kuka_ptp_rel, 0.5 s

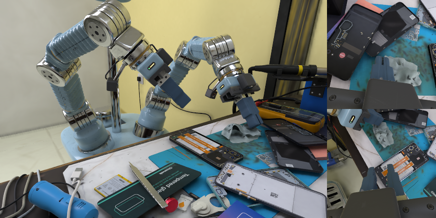R joints 7 33 34 48 -7 76 -55, 644 -124 864, 36 59 -72, 91 -40 13, 23. L joints -21 40 9 55 -43 54 28, 732 42 800, 70 -7 -71, -11 -99 0, 2. Torso joints 203. Camera 1040 -453 1031, -76 54 -35, 57 82 2

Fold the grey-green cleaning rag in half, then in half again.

R: PTP_REL {A1 -5.96, A2 10.67, A3 -1.30, A4 -7.45, A5 -1.53, A6 -8.67, A7 2.19}
R: GRIP(13.1)
L: GRIP(0.3)
